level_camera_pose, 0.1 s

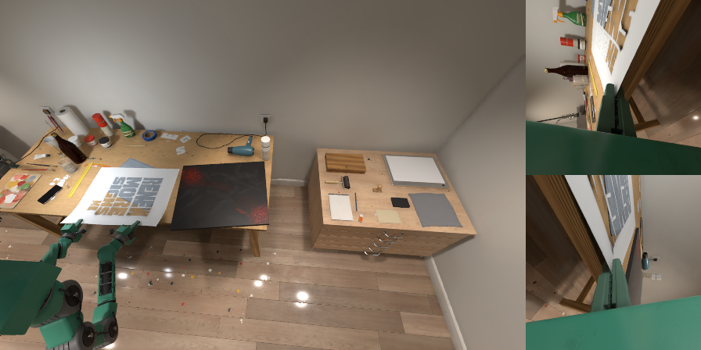R -790 1244 581, 24 35 91, 2 -93 36, 2. L -1161 1245 597, -16 35 92, -1 93 -36, 2. Base. Camera 2040, -2 80 60, 100 2 0
R303811395524535591502407536002 L210811399484535592499593464002 B500500500

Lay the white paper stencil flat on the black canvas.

R303797400524539589502408540000 L210798404484539591498592460000
